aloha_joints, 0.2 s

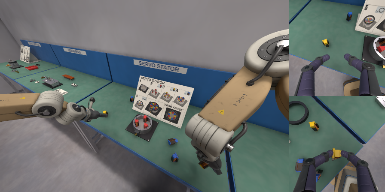R joints 116 3 -131 138 -71 1 20, 266 -286 131, 11 -44 -89, -97 -24 0, 17, tips 0 -17 144, 0 17 145. L joints 100 45 -116 109 -42 -32 -135, 526 259 150, 65 -11 -75, -17 -99 0, 38, tips 0 28 146, 0 -27 146. Torso joints 546. Base. Head -1 37. Camera 106 0 610, 80 -2 -60, -2 -100 0
[1.741, 0.781, -2.025, 1.909, -0.727, -0.561, -2.355, 0.30, 0.000, 0.028, 0.146, 0.000, -0.027, 0.146, 2.024, 0.060, -2.282, 2.412, -1.237, 0.011, 0.346, 0.13, 0.000, -0.017, 0.144, 0.000, 0.017, 0.145, 0.546, 0.000, 0.000, 0.000, -0.023, 0.640]

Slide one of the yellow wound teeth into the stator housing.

[1.729, 0.779, -2.029, 1.903, -0.713, -0.567, -2.365, 0.31, 0.000, 0.028, 0.146, 0.000, -0.028, 0.146, 2.060, 0.138, -2.245, 2.374, -1.178, -0.048, 0.019, 0.02, 0.000, 0.013, 0.128, 0.000, -0.025, 0.118, 0.550, 0.000, 0.000, 0.000, -0.023, 0.640]
